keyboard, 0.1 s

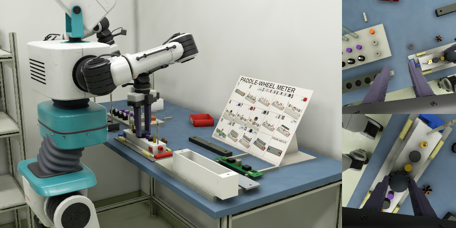R -117 482 1638, 0 100 0, 60 0 80, 46. L -221 300 1832, 30 94 13, 40 0 -92, 44. Base. Camera 550, 0 24 97, 100 1 0

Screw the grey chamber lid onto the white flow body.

R> e12 x6
